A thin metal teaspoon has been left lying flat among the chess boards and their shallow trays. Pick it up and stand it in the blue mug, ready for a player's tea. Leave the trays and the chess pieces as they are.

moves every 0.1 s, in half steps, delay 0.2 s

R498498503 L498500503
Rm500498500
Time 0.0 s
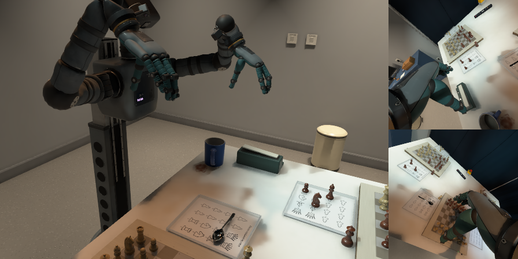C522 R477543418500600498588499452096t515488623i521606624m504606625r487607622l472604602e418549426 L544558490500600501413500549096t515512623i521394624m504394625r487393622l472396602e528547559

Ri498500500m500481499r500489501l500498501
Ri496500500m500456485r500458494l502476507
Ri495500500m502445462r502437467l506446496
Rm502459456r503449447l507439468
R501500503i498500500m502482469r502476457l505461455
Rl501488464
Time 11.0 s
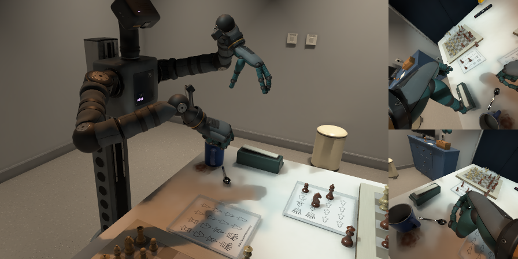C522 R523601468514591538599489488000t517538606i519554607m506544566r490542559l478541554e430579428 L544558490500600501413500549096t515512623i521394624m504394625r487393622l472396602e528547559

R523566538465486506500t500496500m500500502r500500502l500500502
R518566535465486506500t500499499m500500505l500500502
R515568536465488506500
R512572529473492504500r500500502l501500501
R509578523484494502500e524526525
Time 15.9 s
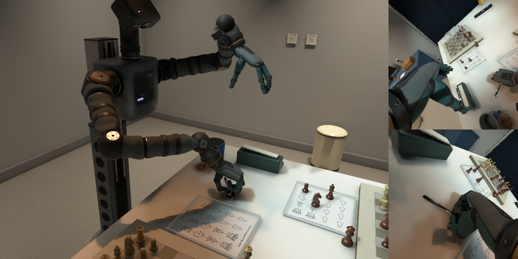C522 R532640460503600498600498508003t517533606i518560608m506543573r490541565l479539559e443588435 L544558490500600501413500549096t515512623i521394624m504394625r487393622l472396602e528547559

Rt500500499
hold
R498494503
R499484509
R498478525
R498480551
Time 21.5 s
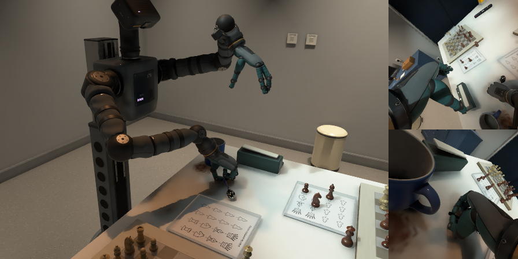C522 R530642479503600498600498508000t517535606i519553607m507544565r491541558l479540552e448592440 L544558490500600501413500549096t515512623i521394624m504394625r487393622l472396602e527547559

R497472501m500500499r500501499
R497460501
R499452502
R499466502
hold
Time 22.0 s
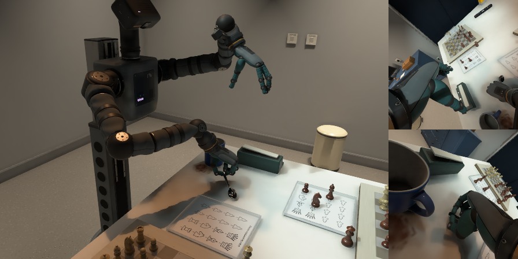C522 R530635479503600498600498508000t518535607i520553607m507545563r490542557l478541552e449589439 L544558490500600501413500549096t515512623i521394624m504394625r487393622l472396602e527547559

hold
hold
R496474502508498498500
R494444501518496497500
R488422507524494499500
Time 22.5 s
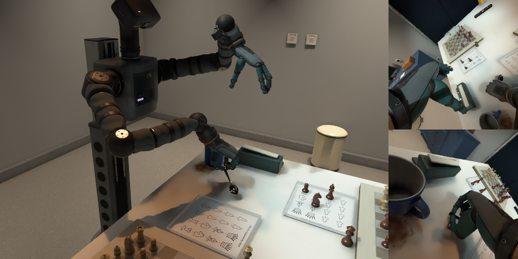C522 R530631479503600498600498508000t518535607i520553608m507545563r490542557l478541551e449587438 L544558490500600501413500549096t515512623i521394624m504394625r487393622l472396602e527547559

R485414516530494498500
R481416526532494499500
R478424534532492499500e492482490
R478432541533492500500e494488494
R479436548533492500500e498498499
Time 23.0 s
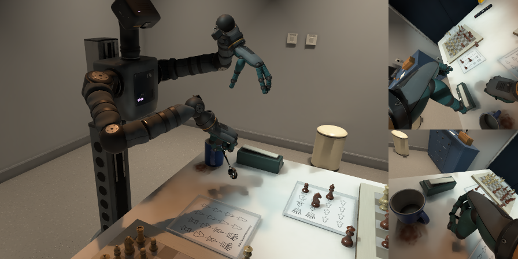C522 R527611483504597522599494512000t518535607i520553608m507545563r490542557l478541551e445582434 L544558490500600501413500549096t515512623i521394624m504394625r487393622l472396602e527547559

R475442553533490500500e500502500
R471450555533490500500
R473458556533492500500
R477466559532490502500
R478472557532490502500
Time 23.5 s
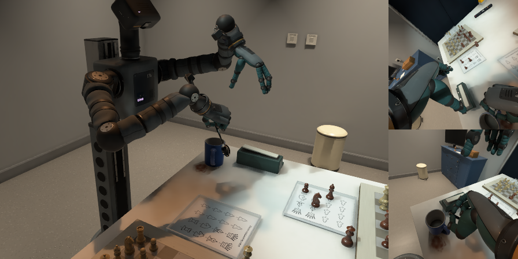C522 R520593497501586552598489518000t518535607i520553608m507545563r490542557l478541551e444581433 L544558490500600501413500549096t515512623i521394624m504394625r487393622l472396602e527547559

R480478554532490502500
R479486551532490502500
R481492547531490503500
R483496537529490502500
R485500526527490503500
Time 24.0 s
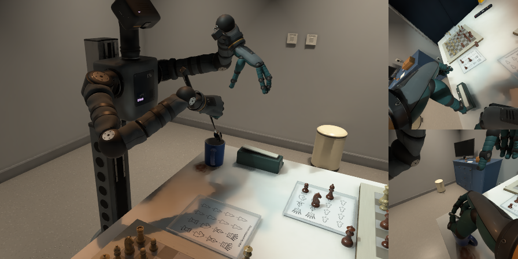C522 R514585512493566575596484522000t518535607i520553608m507545563r490542557l478541551e444587435 L544558490500600501413500549096t515512623i521394624m504394625r487393622l472396602e527547559

R488504519521494501500
R491506513515496503500
R495504508
hold
hold
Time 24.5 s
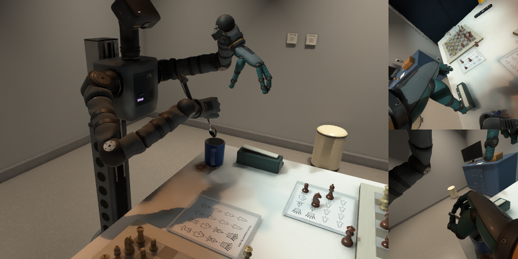C522 R511585519486547587595482526000t518535607i520553608m507545563r490542557l478541551e442596439 L544558490500600501413500549096t515512623i521394624m504394625r487393622l472396602e527547559

R497520501
R498540499501498498500
R505558496
R510568495
R512572493
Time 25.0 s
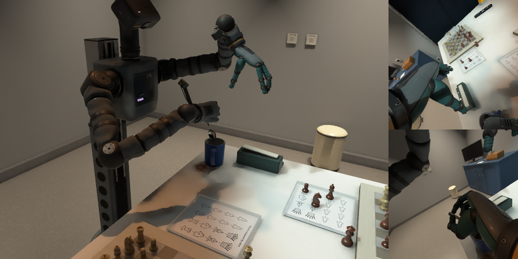C522 R511589519485546587595481526000t518535607i520553607m507545563r490542557l478541551e441599440 L544558490500600501413500549096t515512623i521394624m504394625r487393622l472396602e527547559

R510570492
R507552493
R506534494
R505520496498500499500
R503512499
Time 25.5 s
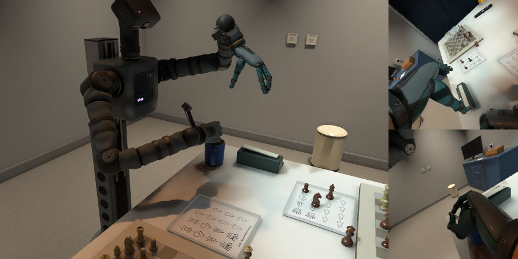C522 R514608517485546588595481526000t518535607i520553607m507545563r490542557l478541551e438606446 L544558490500600501413500549096t515512623i521394624m504394625r487393622l472396602e527547559

R500506500
R499502502
hold
hold
R498500499t501505497i500498499
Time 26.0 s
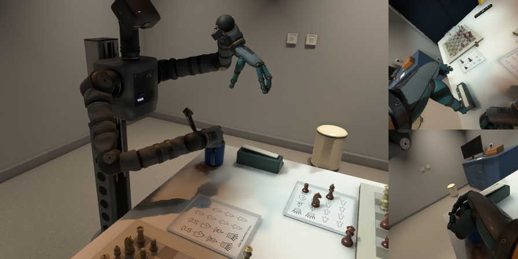C522 R515611516485546587594481527000t518535607i520553607m507545563r490542557l478541551e438608447 L544558490500600501413500549096t515512623i521394624m504394625r487393622l472396602e527547559

Rt500502499i500499500
R497498498t500499500i500501500
R498494496t500498500
R500482493t500498500i500502500
R503468485t500497500i500503500e510480485
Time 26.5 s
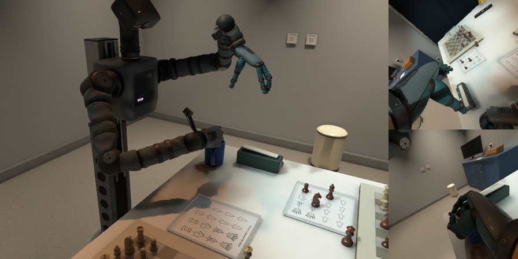C522 R515611516485547587594481527000t518534607i519553608m507545563r490542557l478541551e438607447 L544558490500600501413500549096t515512623i521394624m504394625r487393622l472396602e527547559

R504448472t500494500i499509500m500499504r500499502l500499502
R505434458t499491499i498513500m500498507r500499504l500499503
R508428443t499494500i498511500m500498507r500499503
R512428434t500498500m500500506r500499506l501498503
R511438438m500501504l501498503
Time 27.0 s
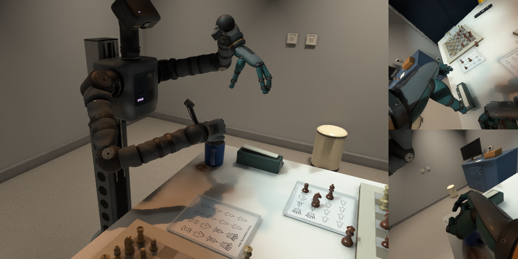C522 R516600509485547587595481526010t517527606i519562607m507544567r490541559l478541553e439602442 L544558490500600501413500549096t515512623i521394624m504394625r487393622l472396602e527547559

R507454452r500499505l501499503
R501476477m499500502r500500502
Rr500500502l500500502
R499500502m500500501
hold
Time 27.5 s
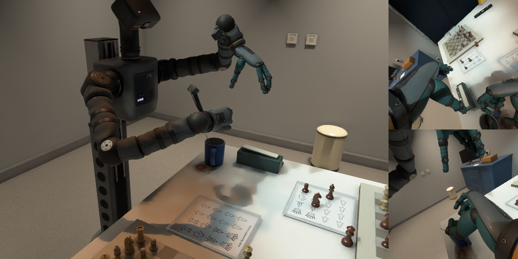C522 R519586495485546587594481527015t518526606i517568607m506544573r490540565l479539558e442594438 L544558490500600501413500549096t515512623i521394624m504394625r487393622l472396602e527547559

Rl500500501
hold
hold
hold
hold
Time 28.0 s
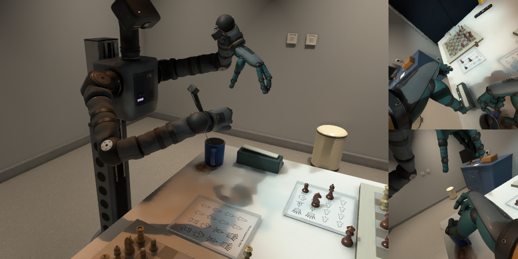C522 R519586495485546587594481527015t518526606i517568607m506544574r490540566l478539559e442594438 L544558490500600501413500549096t515512623i521394624m504394625r487393622l472396602e527547559

hold
hold
hold
hold
hold
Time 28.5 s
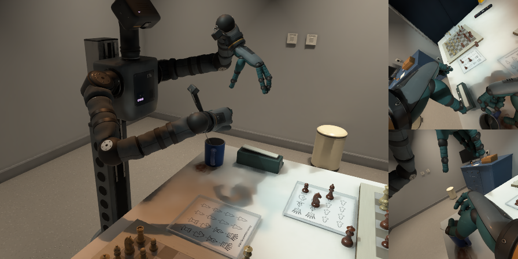C522 R519586495485546587594481527015t518526606i517568607m506544574r490540566l478539559e442594438 L544558490500600501413500549096t515512623i521394624m504394625r487393622l472396602e527547559

done
